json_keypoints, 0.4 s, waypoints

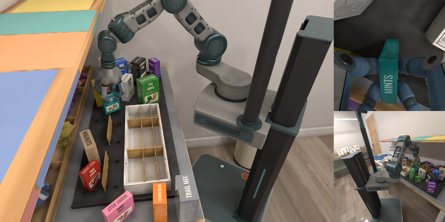R 529 269 101, 12 4 -99, -37 93 -1, 34, tips 0 -26 156, 26 0 156, 0 27 157, -26 0 156. Base. Camera -158 868 704, 42 -66 -62, -85 -53 -1
{"arm": {"points": [513.9, 264.8, 219.5, 538.7, 244.0, 100.9, 518.5, 294.0, 100.1], "thumb": [0.0, -26.4, 155.9], "index": [26.3, 0.0, 156.4], "middle": [0.0, 26.5, 156.7], "ring": [-25.9, 0.0, 156.3]}, "base": [0.0, 0.0, 0.000]}

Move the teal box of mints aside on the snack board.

{"arm": {"points": [516.0, 258.5, 206.5, 536.0, 242.4, 87.6, 523.6, 279.8, 87.0], "thumb": [0.0, -15.4, 151.3], "index": [7.6, 0.0, 147.6], "middle": [0.0, 6.6, 147.0], "ring": [-6.4, 0.0, 146.9]}, "base": [-0.1, 0.0, 0.000]}
